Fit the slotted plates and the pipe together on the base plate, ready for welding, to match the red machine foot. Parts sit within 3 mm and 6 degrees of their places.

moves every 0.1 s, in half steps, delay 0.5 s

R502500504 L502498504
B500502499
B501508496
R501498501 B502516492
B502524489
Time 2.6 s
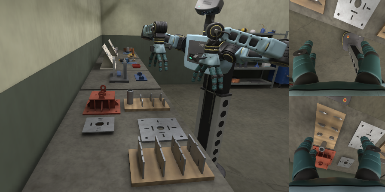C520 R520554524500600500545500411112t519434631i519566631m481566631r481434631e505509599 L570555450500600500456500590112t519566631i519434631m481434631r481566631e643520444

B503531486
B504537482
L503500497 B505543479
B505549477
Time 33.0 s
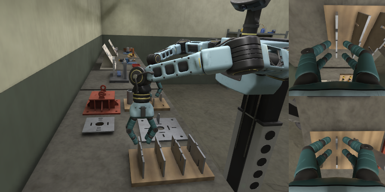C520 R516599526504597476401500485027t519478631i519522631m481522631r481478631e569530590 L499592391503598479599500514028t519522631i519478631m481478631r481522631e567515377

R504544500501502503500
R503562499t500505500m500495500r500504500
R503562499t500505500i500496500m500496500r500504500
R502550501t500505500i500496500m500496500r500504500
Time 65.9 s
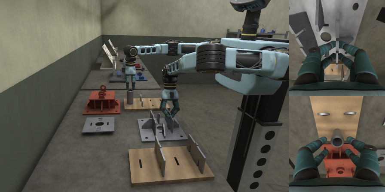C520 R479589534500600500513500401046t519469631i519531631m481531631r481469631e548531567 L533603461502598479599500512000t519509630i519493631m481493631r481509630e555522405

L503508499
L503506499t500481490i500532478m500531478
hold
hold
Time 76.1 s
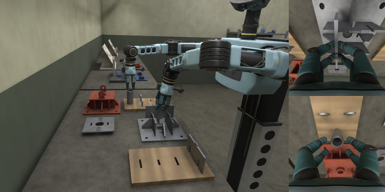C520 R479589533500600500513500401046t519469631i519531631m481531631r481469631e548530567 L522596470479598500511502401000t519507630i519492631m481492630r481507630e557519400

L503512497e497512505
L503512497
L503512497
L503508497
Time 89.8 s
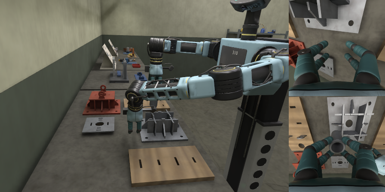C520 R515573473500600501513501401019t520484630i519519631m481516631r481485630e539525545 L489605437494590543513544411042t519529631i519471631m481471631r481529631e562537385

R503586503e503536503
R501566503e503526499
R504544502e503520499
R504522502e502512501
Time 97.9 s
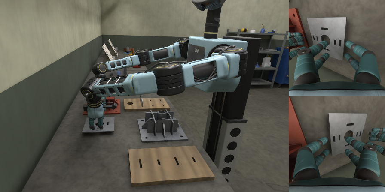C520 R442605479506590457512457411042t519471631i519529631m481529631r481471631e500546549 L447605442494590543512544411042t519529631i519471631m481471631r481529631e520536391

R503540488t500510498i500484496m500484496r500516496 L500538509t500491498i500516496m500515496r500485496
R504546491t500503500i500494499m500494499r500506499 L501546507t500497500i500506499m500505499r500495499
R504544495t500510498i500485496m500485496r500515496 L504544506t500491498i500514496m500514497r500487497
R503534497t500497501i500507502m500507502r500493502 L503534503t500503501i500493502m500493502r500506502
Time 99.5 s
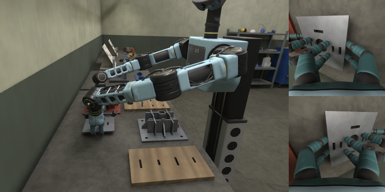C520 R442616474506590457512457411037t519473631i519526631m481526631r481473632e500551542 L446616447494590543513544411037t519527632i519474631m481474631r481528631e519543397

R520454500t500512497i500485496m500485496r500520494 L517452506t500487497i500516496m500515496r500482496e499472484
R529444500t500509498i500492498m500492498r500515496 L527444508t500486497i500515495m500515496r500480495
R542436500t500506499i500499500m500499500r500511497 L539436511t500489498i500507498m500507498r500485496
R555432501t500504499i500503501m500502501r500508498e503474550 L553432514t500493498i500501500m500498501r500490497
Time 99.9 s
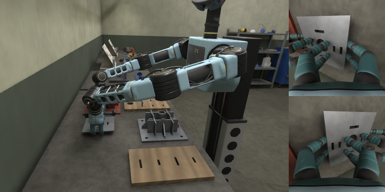C520 R442615474506590457512457411037t519471631i519524630m481525630r481471631e500550542 L446615447494590543513544411039t519529631i519474631m481474631r481530632e519543397

R571434504t500503500i500505502m500504502r500506499e506472558 L568432516t500495499i500495502m500494502r500494498
R583438507t500503500i500506502m500506502r500505499 L580438517t500496499i500493502m500493502r500496498
R593446508t500503500m500506502r500505499 L590446520t500497499i500492502m500493501r500497499
R599454510t500503499i500503501r500505499 L596454520t500498500i500495501m500495501r500498500e530466454
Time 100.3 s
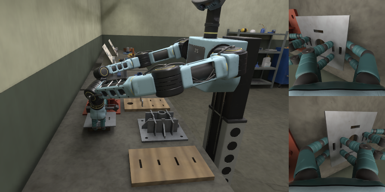C520 R445608475506590457512457411024t519475630i519515628m481515628r481475631e500548547 L449608447494590543513544411025t519526631i519485628m481486628r481526631e520538392

R602466512i500503501r500504500 L601466520t500498500m500496501r500498500e534470460
R604476513499500497500t500503499m500502500 L603476519501502498500t500495499i500501500m500500501r500495499e532474464
R604486513 L603486519t500491498i500506499m500505499r500489498
R602492512t500503500r500505499 L602492518t500490498i500508498m500508498r500487497
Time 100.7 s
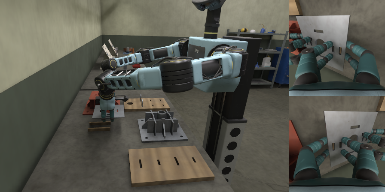C520 R457597476505590457512457411030t519473631i519519630m481519630r481474631e502544559 L461598449493590543513544411029t519527631i519481630m481481629r481527631e524531382

R592494510t500503500i500501500 L589494517t500492498i500506498m500506498
R580496508t500504500r500507499 L575494515t500495499i500501500m500501500r500493498
R557496505t500507499i500497499m500497500r500510498 L556496513501502498500t500497500i500497501m500496501r500496499
R540496503t500509498i500495499m500495499r500513497 L538496509t500499500i500495502m500494502r500498500
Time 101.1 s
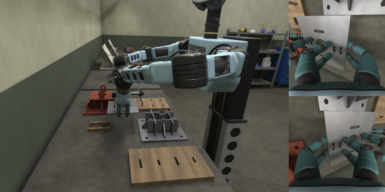C520 R474592479505590457512457411034t519472631i519522631m481522630r481472632e506542570 L478592452493590543512544411034t519529631i519479630m481478630r481529631e531525374

R522496499500500500500 L522496506i500495501m500494501r500499500
Rt500506499i500498500m500498500r500510498 L511496505t500498500i500496501r500498500
Rt500503499i500501500m500501500r500507498 Li500497500m500497500r500497499
R505496498t500502500i500503500m500503501r500505499 Lt500494499i500502500m500502500r500492499
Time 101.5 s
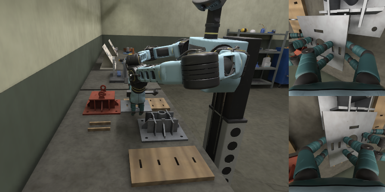C520 R489592481505590457512457411036t519470632i519523631m481523630r481470632e511542577 L493592454493590543512544411026t519526631i519484629m481483629r481526631e536524368

Rm500503501 L503496503t500489498i500508498m500508498r500486497
Ri500503501m500503501r500504500 Lt500486496i500512496m500512496r500482495 B499500500
Lt500489497i500509497m500509497r500485496 B492504500
Rt500504499m500502500 Lt500492499i500503500m500503500r500490498 B478510500
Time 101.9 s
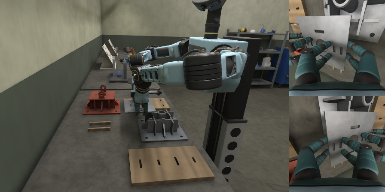C520 R493592481505590457511457411029t519474631i519519630m481519630r481474631e512542579 L496592455494590543512544411035t519530632i519479630m481477630r481530631e538524367

Rt500504499i500501500 Lt500495500i500500501m500497502r500493499 B464516500
Lt500497500i500498501m500495502r500495499 B456519501
Rt500507499i500498500m500498500r500510498 Li500497501m500494502r500497499 B454520501
Rt500509498i500495499m500495499r500513497 Lt500498499i500495501r500498499 B459518500
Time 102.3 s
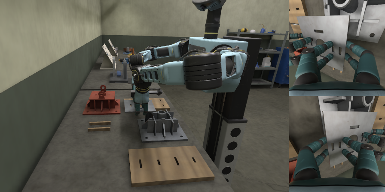C520 R493592482505590457511457411034t519471632i519522630m481521631r481471632e512542579 L496592455495590543512544411025t519525631i519484629m481484628r481525630e538524367

Rt500510498i500494498m500494498r500514496 Lm500496501r500498500 B469514500
Rt500507499i500497499m500497499r500511498 Li500497501 B483508500
Rt500504499i500501500m500501500r500507498 Lt500496500i500497501r500496500
Rt500502500r500505499
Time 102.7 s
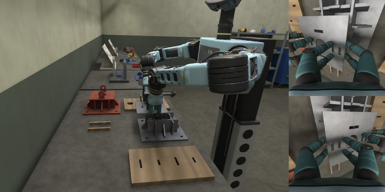C520 R511592477505590457512457411037t519470632i519523631m481523631r481470632e527542575 L514592450494590544512544411026t519526631i519484629m481483629r481526631e553524363

Ri500503501m500503501r500504499 Lt500494499i500501500m500501500r500493499
Rt500502500i500503501m500503501 Lt500493499
hold
Ri500502500m500502500r500505499 Lt500495499i500500499m500499500r500495499
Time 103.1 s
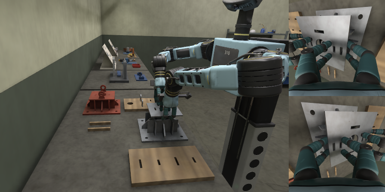C520 R523592473505590457512457410027t519475631i519518630m481518629r481474631e541542570 L527592446494590544512544411033t519529631i519480630m481479630r481530631e567524359

Rt500503499i500502500m500502500r500505499 Li500499500
Li500498500m500498500r500496499
Lt500496499
hold
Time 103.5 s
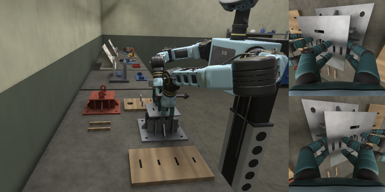C520 R521592473506590457511457411032t519473631i519521631m481521630r481472632e541542570 L525592447495590543512544411033t519528632i519480631m481479630r481529631e567524359

Rt500504499i500498500m500498500r500507499 Lr500496499
Rt500505499i500497499m500497499r500508498 Lt500494499i500501500m500501500r500494499
R503498497r500509498 L502496501499500502500t500493499i500503500m500503500r500492499
R500500496499500502500m500498500r500508499 L500498500i500504499m500504499r500491498
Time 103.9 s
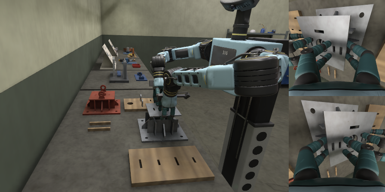C520 R522592473506590457511457411035t519472631i519523631m481523631r481472632e541542570 L525592447495590543512544411033t519528632i519479630m481478631r481529631e567524359

R500502496498500504500m500500501r500507499 L500502500498500504500
R503506495t500504500i500501501 L501506503t500495499i500501500m500501500r500494499
R504508495m500502500r500506499 L503508503i500498500m500498500r500495499
R505508498t500503500i500502501m500502500r500505499 L503508503i500497501r500496500
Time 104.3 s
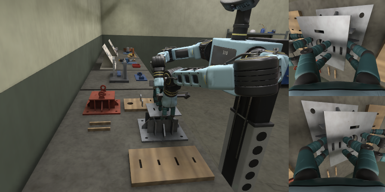C520 R522592473505590457512457411033t519472631i519521630m481521630r481472631e541542570 L525592447494590543512544411034t519529632i519479630m481478631r481530631e567524359

R505508498 L503508503t500496500m500497501r500497500
R505508498 L501508503i500498501
R503510497i500501500m500501500 L501508503t500497499
R503510497 L501510503t500496499m500499500
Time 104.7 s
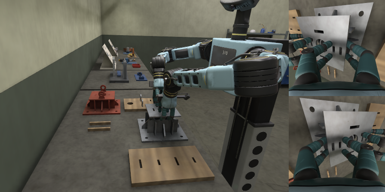C520 R521593473504590457512456411033t519472631i519521630m481521631r481472632e541543570 L525593446493590543511543410030t519527631i519481630m481480630r481528631e567524359

R503510497i500501500r500505499 L504510502i500499500r500496499
R503508497 L504508502m500499500
R503506499 L504506502i500499500
R503506499 L503506503r500496499
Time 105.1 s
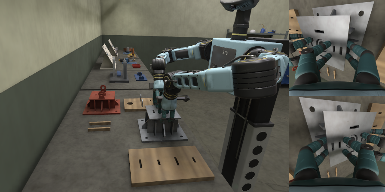C520 R522596473504590456512456411035t519471632i519522631m481523631r481471632e541544570 L525596446493590543511543410034t519529632i519479631m481478631r481529632e566525359

R503506499r500506499 L503506503
R505506498 L503506503t500495499i500501500m500501500r500495499
R505506498 L504506502
R505506498 L504506502
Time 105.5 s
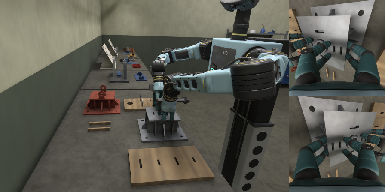C520 R521598473504590456512456411035t519471632i519523631m481523631r481471632e542545570 L525598446493590543511543410035t519529632i519478631m481477631r481530632e566526359

L504504502
hold
R503500497 Li500499500m500499500r500497500
hold
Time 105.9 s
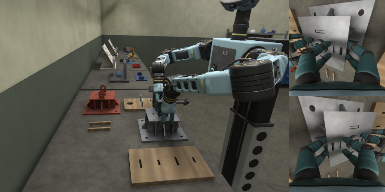C520 R521600473504590456512456411036t519471632i519523631m481523631r481472632e542545570 L525600446493590543511543410035t519529632i519478631m481477631r481529631e566527360

Lt500497500
Rr500504499
R502496505t500501500r500502500 L503496499501500498500t500499500r500499500
R501494512500498496500t500499500r500499500 L502496490502500496500t500501500r500501500
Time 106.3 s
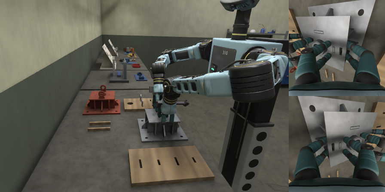C520 R522601473504590456512456411034t519473632i519523631m481523631r481472632e542546570 L525601446493590543511543410033t519527631i519478631m481478631r481528631e566528360

R500492520t500497500i500502500m500502500r500497500 L503494484t500502500i500498500m500498500r500502500
R501492522 L505492480
R501482522t500499500i500504500m500504500r500499500 L506482478t500500499i500495500m500496500r500499500
R500468520t500501500r500501500 L505468480
R500448520i500503500 L505450480
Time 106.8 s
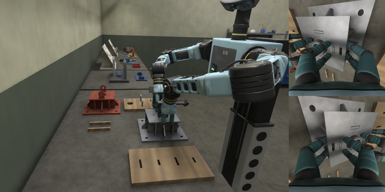C520 R521601473504590456512456411034t519473632i519523631m481523631r481473632e542546570 L525601446494590543511543411034t519527632i519478631m481477631r481528632e566528360

R500434520 L504432482i500498500e523470484
R497442521503496503500m500501500 L504438478m500499500
R494468522504488506500 L505456471
R487494529508472512500 L507468457
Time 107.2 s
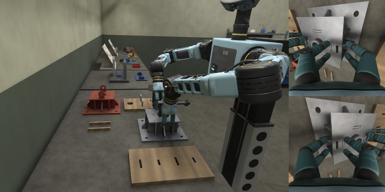C520 R521598477506590456512456411039t519471632i519526631m481526631r481470632e544545572 L526598443494590543512544411038t519529631i519475631m481474631r481529632e568527358

R479510541511456518500 L511470434
R473516554515442525500 L512464417
R470520561518432528500 L515462410
R467520566520426529500 L512466422
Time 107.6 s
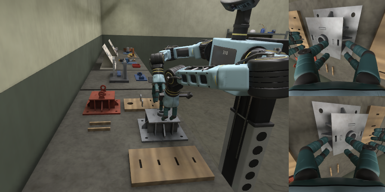C520 R521588480505590457514457411040t519472632i519528631m481528631r481471632e545541575 L526588439494590543512544411040t519528631i519472631m481472631r481528632e573523355

R465522570520422527500e504490506 L510476441
R463522571521420525500e502486505 L505484465
R463522571520420523500
R463522571522420519500
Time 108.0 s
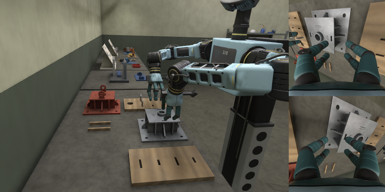C520 R516590488506593465543466416040t519472632i519528631m481528631r481471632e546539577 L527582427494590544512544411040t519528631i519472631m481472631r481528632e582523349

R465522572523420517500
R467522566523422513500
R469520563522426510500
R476516553517440506500
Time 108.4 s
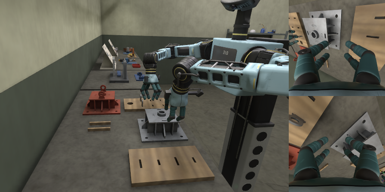C520 R510594501504598478582485444040t519472632i519528631m481528631r481471632e547538578 L529578417494590544512544411040t519528631i519472631m481472631r481528632e592523346

R482510538513456506500
R490506522507474503500
hold
R500500504502496501500
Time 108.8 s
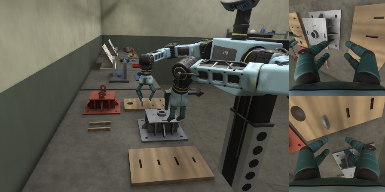C520 R503598513502600493599497489040t519472632i519528631m481528631r481471632e548537579 L529578417494590543512544411040t519528631i519472631m481472631r481528632e592523346

hold
hold
R503502499t500502499i500499500m500499500r500502499
R503520499t500506499i500495500m500496500r500506499
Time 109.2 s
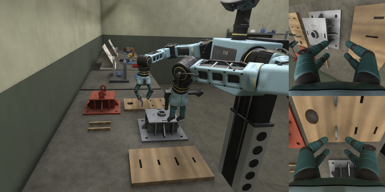C520 R500600520500600500599500515040t519472632i519528631m481528631r481471632e548537579 L529578417494590543512544411040t519528631i519472631m481472631r481528632e592523346

R502542501499502502500r500506500
R502556501t500505500i500495500m500496500
R502558501499502502500t500504500i500495500m500496500r500505500
R502548501t500504500i500495500m500496500r500505500
R502532501t500504500i500495500m500496500r500505500
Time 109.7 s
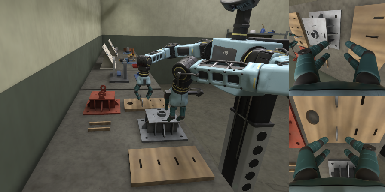C520 R500601520500600500599500516039t519473631i519528631m481527631r481472631e548537579 L529578417494590543512544411040t519528631i519472631m481472631r481528632e592523346

R502516501t500504500i500495500m500496500r500505500
R502506501t500504500i500495500m500496500r500505500
Rt500504500i500495500m500496500r500505500
Rt500504500i500495500m500496500r500505500
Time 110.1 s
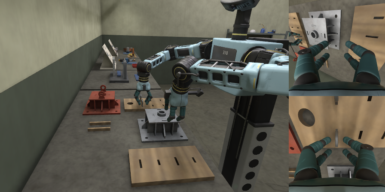C520 R499611520500600500599500515026t519479631i519522631m481523631r481479631e548540578 L529578417494590543512544411040t519528631i519472631m481472631r481528632e592523346

Rt500504500i500495500m500496500r500505500
Rt500504500i500495500m500496500r500505500
Rt500504500i500495500m500496500r500505500
Rt500504500i500495500m500496500r500505500
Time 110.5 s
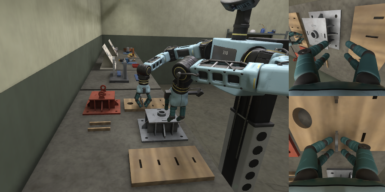C520 R499614520499600500599501514016t519484631i519516631m481518631r481484631e548541578 L529578417494590543512544411040t519528631i519472631m481472631r481528632e592523346

Rt500500501i500501500m500496500r500505500
Rt500504498i500493497m500494498r500507497
Rt500513493i500480489m500483491r500518489
R503498499t500520488i500469480m500473483r500527481
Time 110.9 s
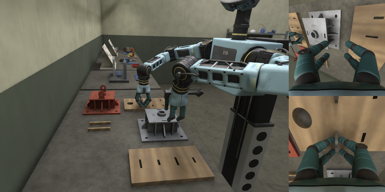C520 R499614520499600500599501514005t519489631i519510631m481514631r481490631e548541578 L529578417494590543512544411040t519528631i519472631m481472631r481528632e592523346

R503492499t500520488i500468478m500472481r500527480
R503482497500502500500m500473482
R506462487500508500500t500519490i500468478e491484496
R508440473500518500500
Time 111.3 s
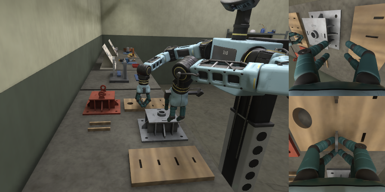C520 R499614520499600500599501514002t519491631i519509631m481509630r481496630e548541578 L529578417494590543512544411040t519528631i519472631m481472631r481528632e592523346

R515416449500530500500
R522402429501542498500
R527406409501554498500
R530422393501562498500
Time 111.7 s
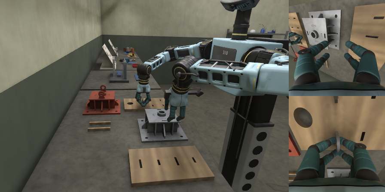C520 R499612520499600500599501513000t519493629i519508631m481507629r481497629e548541578 L529578417494590543512544411040t519528631i519472631m481472631r481528632e592523346

R535446377500572500500
R539470368500578500500e440498406
R541486360498582499500
R542494358498586499500
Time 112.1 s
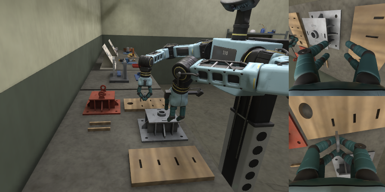C520 R502597510499600500600501494000t519492630i519508630m481507629r481497629e544537576 L529578417494590543512544411040t519528631i519472631m481472631r481528632e592524346

R542496356498586499500
R544496357498586499500
R542498363498584499500
R539502373497578501500
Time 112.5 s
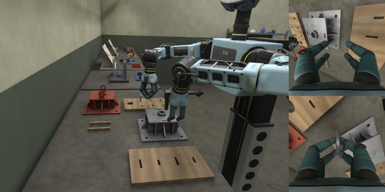C520 R508589488499600501587501451000t519492630i519508630m481507629r481497629e535536563 L529578417494590543512543411040t519528631i519472631m481472631r481528632e592524346

R532514398497562501500
R524528425497546501500
R512534459497526501500
R506532483497512501500
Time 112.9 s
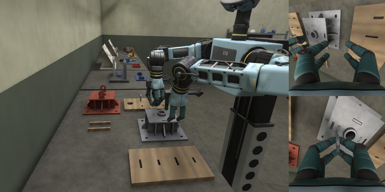C520 R515588463500600501550501414000t519492630i519508631m481507629r481497629e527538540 L529578416494590543512544411040t519528631i519472631m481472631r481528632e592524346

R503520499
hold
R501502503
hold
